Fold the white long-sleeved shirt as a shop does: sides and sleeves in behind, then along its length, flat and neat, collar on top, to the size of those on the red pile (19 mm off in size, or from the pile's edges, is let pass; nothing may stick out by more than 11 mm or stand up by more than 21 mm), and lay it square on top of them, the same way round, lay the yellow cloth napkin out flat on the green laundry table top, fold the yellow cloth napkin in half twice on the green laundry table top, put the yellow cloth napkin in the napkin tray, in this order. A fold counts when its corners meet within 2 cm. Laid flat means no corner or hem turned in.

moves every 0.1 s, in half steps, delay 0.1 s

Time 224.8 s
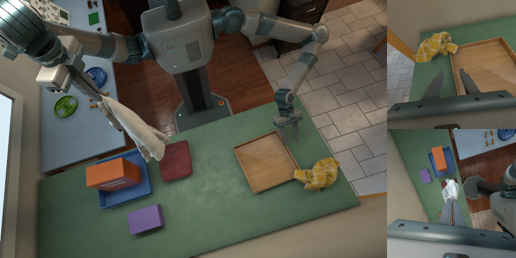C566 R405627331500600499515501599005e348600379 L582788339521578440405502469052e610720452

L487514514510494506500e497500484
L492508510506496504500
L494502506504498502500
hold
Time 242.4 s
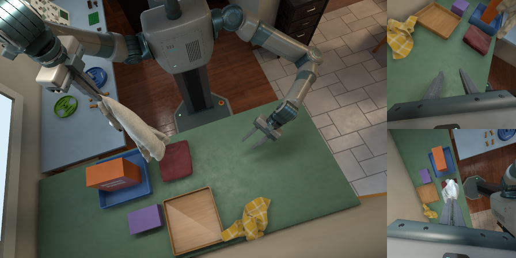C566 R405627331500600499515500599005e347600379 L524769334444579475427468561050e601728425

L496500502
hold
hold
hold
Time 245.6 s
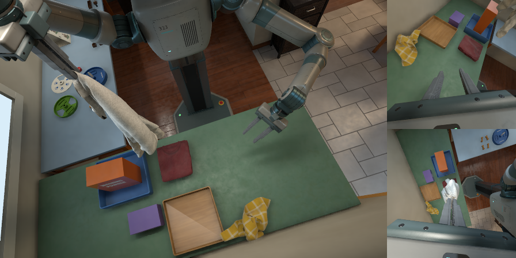C566 R405600331500600499515500599005e347573380 L523742334444579475427468561050e602701425

B497514500
B495528499
B493541499
B491550499
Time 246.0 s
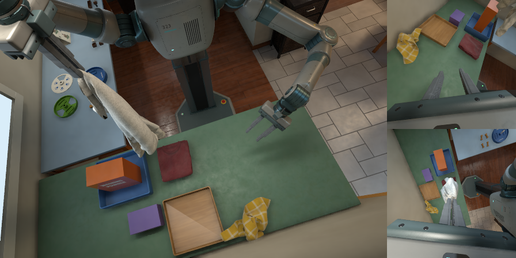C566 R410600334501600500515500599005e353573382 L529742336444579475427468561050e607701428

B490556499
B490559499
B490557499
B491550499
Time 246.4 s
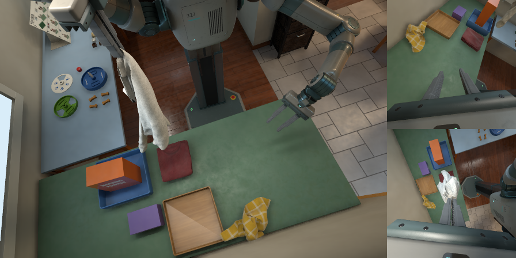C566 R436599345500600499515501599005e375573392 L554742347444579475428468561050e630701437

B492541499
B494531500
B497518500
hold
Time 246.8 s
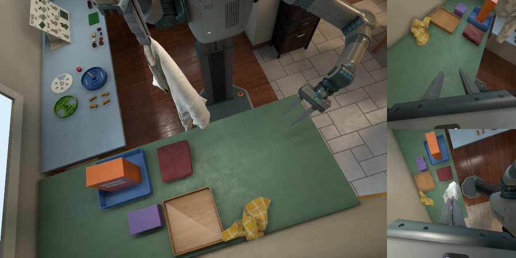C566 R451599352500600499515501599005e392573400 L570742354443579475428468561050e647701444

hold
hold
hold
hold
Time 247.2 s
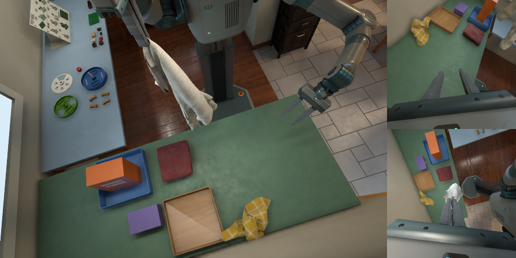C566 R449600351501600500515500599005e393573401 L568742353444579475428468561050e648701444

hold
hold
hold
hold
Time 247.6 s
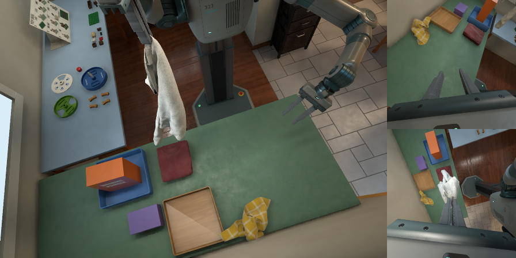C566 R452599352500600499515501599005e394573401 L570742354444579475428468561050e648701445

hold
hold
hold
hold
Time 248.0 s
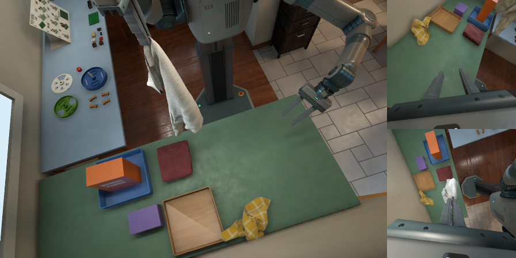C566 R451600352500600500515500599005e394573401 L569742354444579475428468561050e648701445

hold
hold
hold
hold
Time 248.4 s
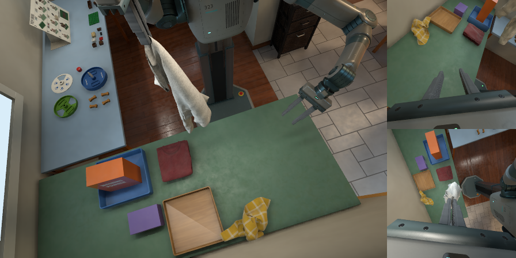C566 R451600352500600499515500599005e394573401 L569742354444579475428468561050e648701445

hold
hold
hold
hold
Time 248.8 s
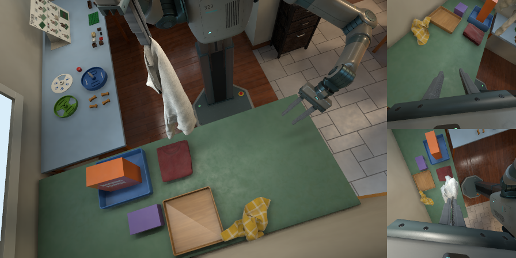C566 R451600352500600499515500599005e394573401 L569742354444579475428468561050e648701445

hold
R502498502500496500500 L496498504496502502505
R504498500500490500500 L492498504494504506508
R510498496500478500500 L484496505487510514500
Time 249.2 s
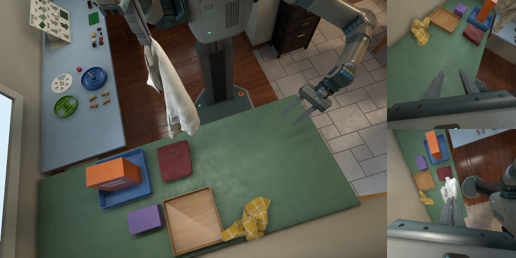C566 R451600352500600500514500599005e394573401 L569742354443578474428468562050e648701445

R516500495500470500500 L476494507481514519515
R522500495500464500500 L470492509475518523500
R524502497500460500500 L468492511473520525506
R524500497500458500500e521504479 L468490511473520527500
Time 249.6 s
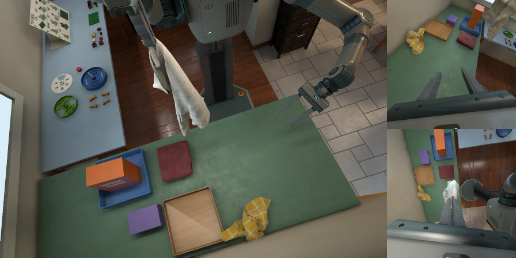C566 R454600350500600500496500600005e396574398 L565741355433568472438468572071e648704449

R524500497500458500500 L466490509473520527506
R524500495500458500500e525500483 L466488509473518527500
R524500495500458500500 L466488507473518527507
R524500495500458500500e525500483 L466490507473518527500
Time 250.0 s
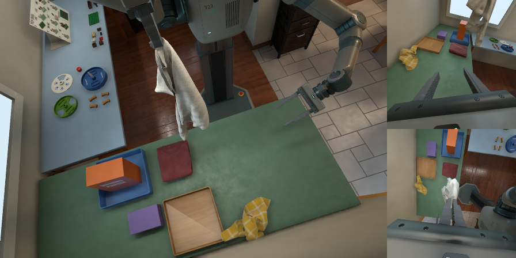C566 R459600349500600500471500596005e399574394 L559739356419552471452472583084e646710454

R524498497500460500500 L464488507473520527506
R522498497500460500500e525498487 L464488507473520527500
R520496497500458500500 L462488507473518527503
R520498497500458500500e523500487 L462488507475512531500
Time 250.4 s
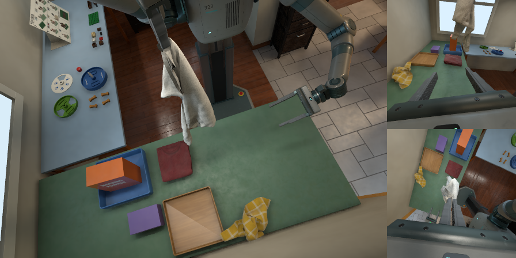C566 R463600348500600500448500585005e403574392 L553738357409533475467479592093e640719456

R520498497500458498500 L462486507479506535504
R520500497500460498500e520500489 L460484504481502537500
R518498497500460500500 L458480502481500537503
R518500497500460500500e522500489 L458478502481498537500
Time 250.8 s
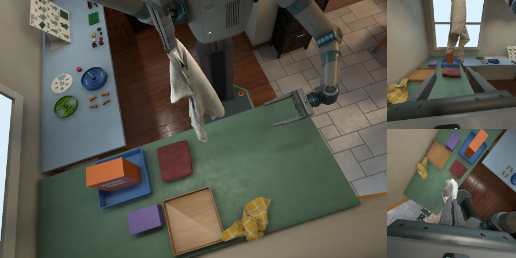C566 R467600347500600500428500570005e406574390 L547736358404510475474486596100e631730457

R518500499500458500500 L458474502483498537503
R518500499500458500500e518502489 L460474502483498539500
R516498501498458500500 L460474502481498539503
R516498501498460500500e518500491 L458472502481498539500
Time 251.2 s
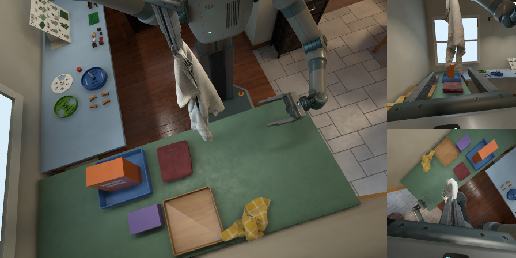C566 R470601346500600500413500549005e409574388 L540731358404485475476491597106e619741459

R516498501500460500500 L456472502481498537503
R516498501500460500500e518502491 L456470502483498537500e412544487
R514498499500462500500 L460472502483498535500
R512498500500470500500e514500495 L468478501487500528500
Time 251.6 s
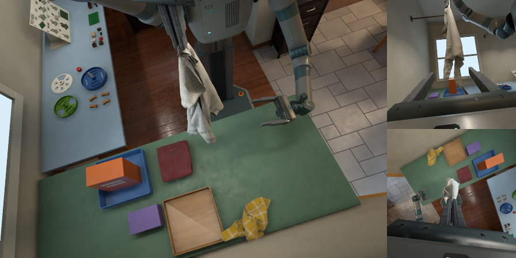C566 R473601345500600500404500527005e411574387 L532727358411461477476497597109e604751458

R508498502500478500500 L478486503491500520500
R504498502 L488490502
L494494504498500506504
hold
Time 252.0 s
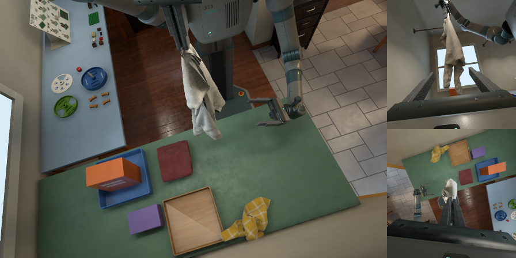C566 R475601345500600500401500514005e413574386 L529725358416451479476499597109e594755456

R500498504 L500498502500500500497
hold
hold
hold
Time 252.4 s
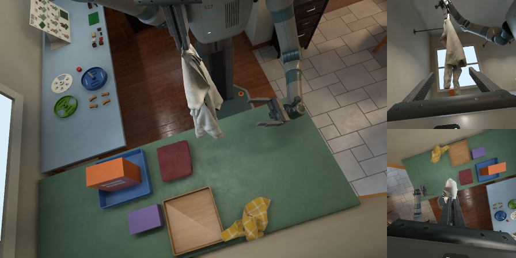C566 R475601345500600500401500514005e413574386 L529724358416450479476499597110e593755456

hold
hold
hold
R502496506
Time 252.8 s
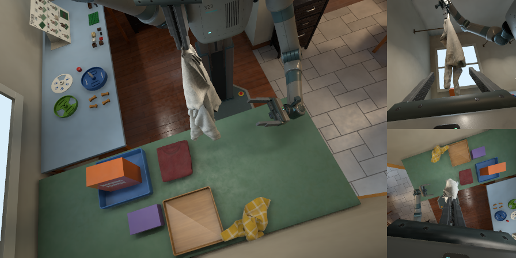C566 R475601345500600500401500515005e413574386 L529724358416450479476499597110e593755456

R504496506
hold
hold
hold
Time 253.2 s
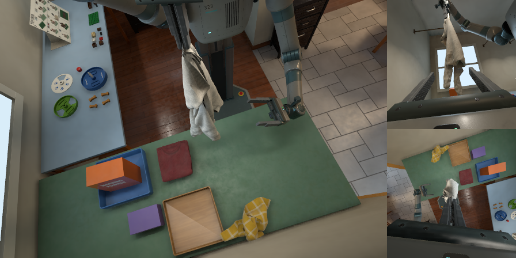C566 R475601345500600500401500515005e413574386 L529724358416450479476499597110e593755456

hold
hold
hold
hold
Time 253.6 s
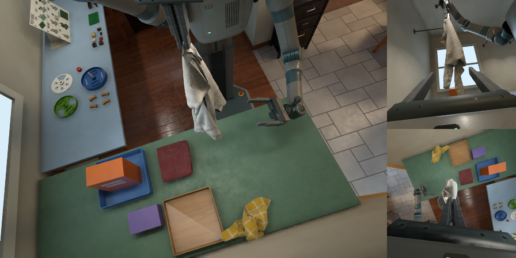C566 R475601345500600500401500515005e413574386 L529724357416450479476499597110e593755456

hold
hold
hold
hold
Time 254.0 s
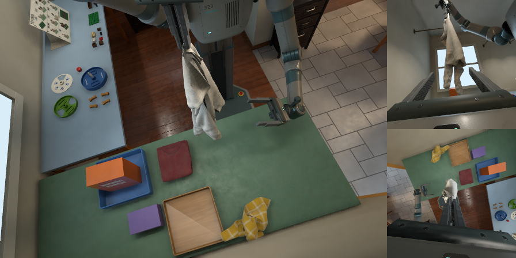C566 R475601345500600500401500515005e413574386 L529724358416450479476499597110e593755456

hold
hold
hold
hold
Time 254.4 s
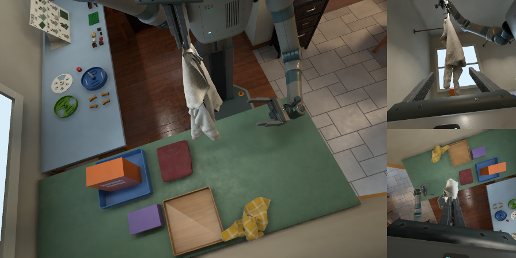C566 R475601345500600500401500515005e413574386 L529724357416450479476499597110e593755456

hold
hold
hold
hold
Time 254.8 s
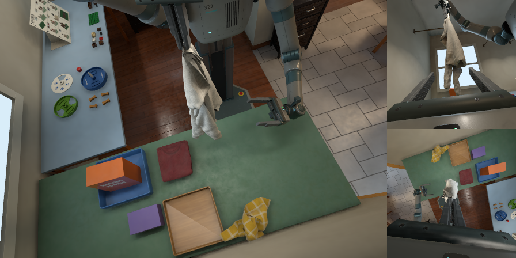C566 R475601345500600500401500515005e413574386 L529724357416450479476499597110e593755456

hold
hold
hold
hold
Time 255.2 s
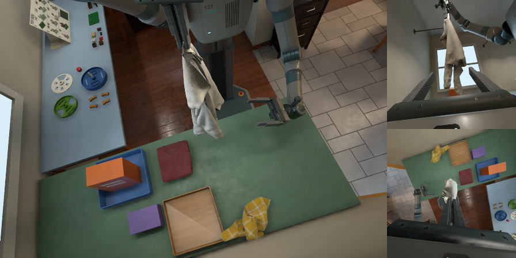C566 R475601345500600500401500515005e413574386 L529724357416450479476499597110e593755456

hold
hold
hold
hold
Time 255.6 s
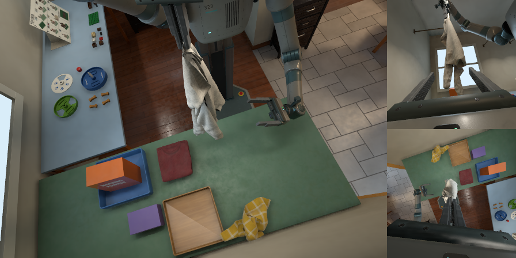C566 R475601345500600500401500515005e413574386 L529724357416450479476499597110e593755456

hold
hold
hold
hold
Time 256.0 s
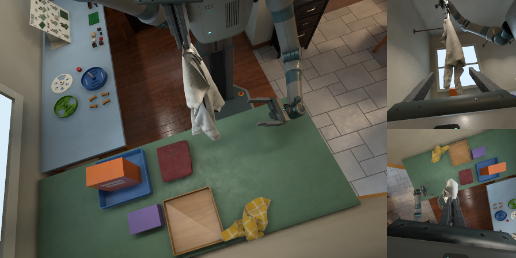C566 R475601345500600500401500515005e413574386 L529724357416450479476499597110e593755456

hold
hold
hold
hold
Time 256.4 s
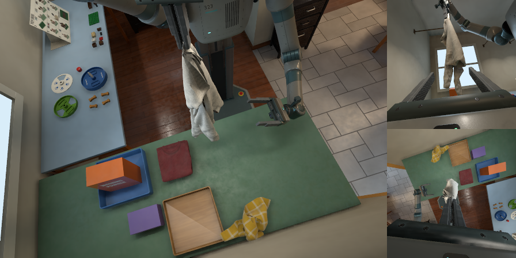C566 R475601345500600500401500515005e413574386 L529724357416450479476499597110e593755456

hold
hold
hold
hold
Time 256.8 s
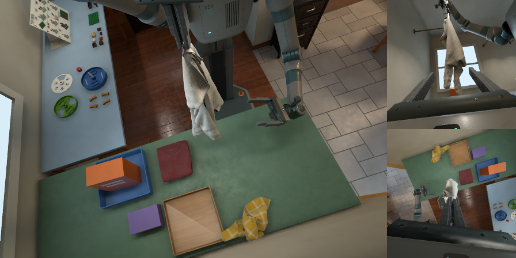C566 R475601345500600500401500515005e413574386 L529724357416450479476499597110e593755456

hold
hold
hold
hold
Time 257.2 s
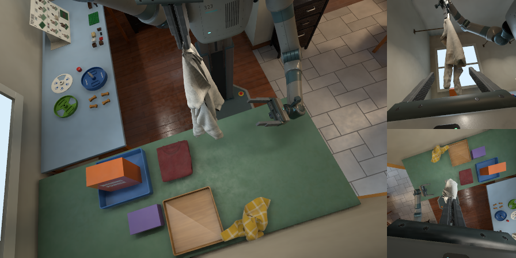C566 R475601345500600500401500515005e413574386 L529724357416450479476499597110e593755456

hold
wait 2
R500498504500496500500
R500498504500492500500
R500498504500484500500e504500498
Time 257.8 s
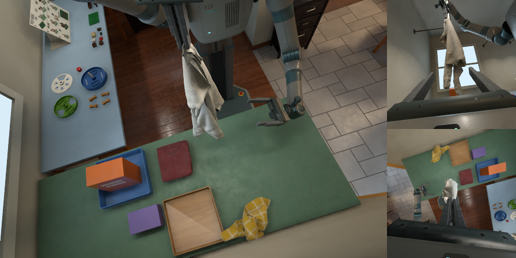C566 R475601345500600500401500513005e413574386 L529724358416450479476499597110e593755456

R500498504500478500500
R500496504500472500500e504498500
R498496504500470500500
R498498504500468500500e504500500
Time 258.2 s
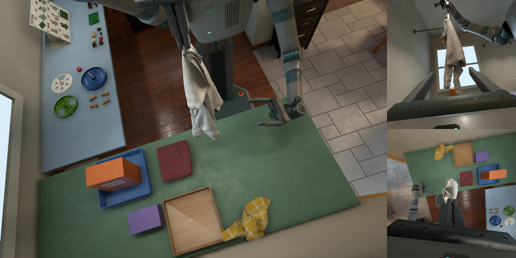C566 R475601345500600500400500500005e413574386 L529724357416450479476499597110e593755456

R500498504500468500500
R500498504500468500500e504502498
R502498504500470500500
R500498502500470500500e504500498
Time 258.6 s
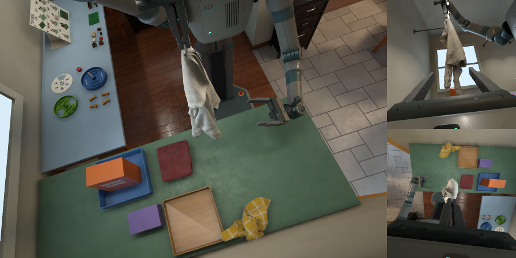C566 R475601345500600500402500481005e413574386 L529724357416450479476499597110e593755456

R500498502500468500500
R500496502500468500500e504500500
R500496504500468500500
R500496504500470500500e504500500
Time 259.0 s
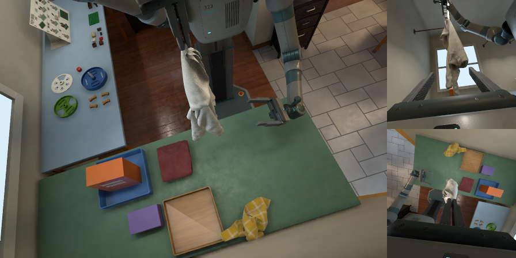C566 R475601345500600500407500462005e413574386 L529724357416450479476499597110e593755456

R500498504500470500500
R500500504500468500500e502502498
R500500504500468500500
R500498504500470500500e504500498
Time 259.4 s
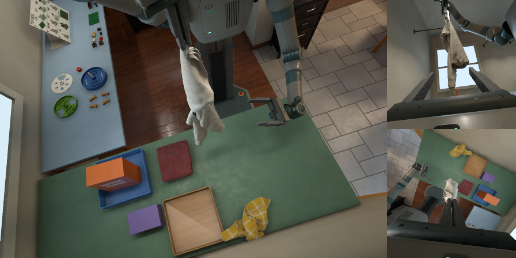C566 R476601345500600500416500445005e413574386 L529724358416450479476499597110e593755456

R500496502500472500500
R500496502500478500500e506500498
R500498502500484500500
hold
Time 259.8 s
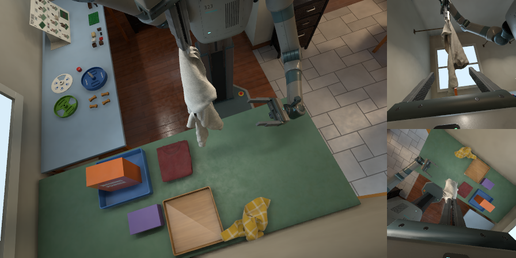C566 R476601345500600500426500433005e413574386 L529724357416450479476499597110e593755456

R498498504500496500500
R498498504
hold
hold
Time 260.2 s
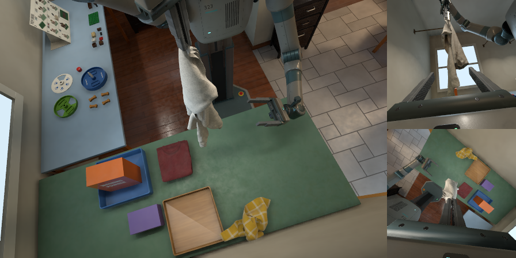C566 R476601345500600500428500431005e413574386 L529724357416450479476499597110e593755456

hold
hold
hold
hold
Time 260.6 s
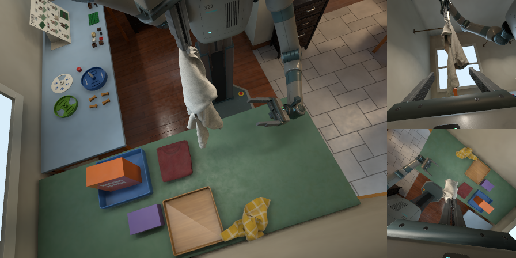C566 R476601345500600500428500431005e413574386 L529724357416450479476499597110e593755456

hold
hold
hold
hold
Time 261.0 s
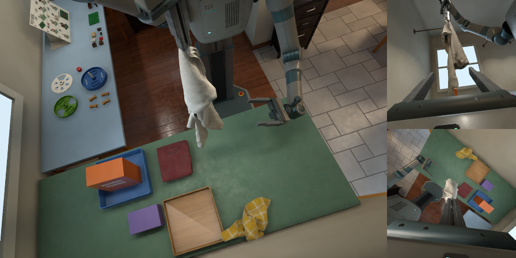C566 R476601345500600500428500431005e413574386 L529724357416450479476499597110e593755456

hold
hold
hold
hold
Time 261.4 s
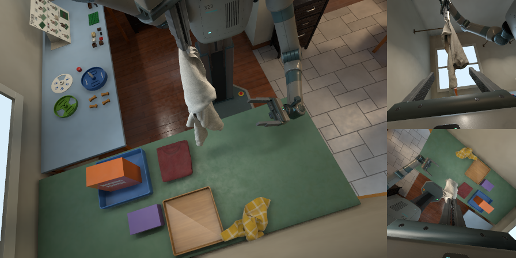C566 R476601345500600500428500431005e413574386 L529724357416450479476499597110e593755456

hold
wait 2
R500498504500502500500
R502496504500506500500 L500498502498500502497
R502496506500512500500 L500498502498500502507
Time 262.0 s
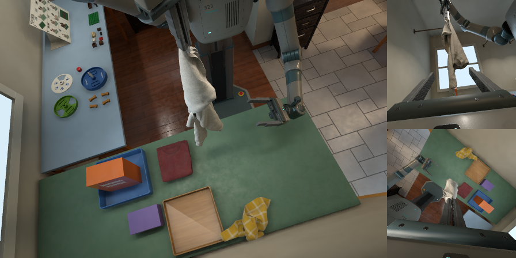C566 R476601345500600500427500431005e413574386 L529724358416450479476499597109e593755456

R500496506500518500500 L500498502498500504497
R498498504500524500500
R498498504500526500500e504494508 L498498504500500504496
R498498504500526500500 L498498504500500504500
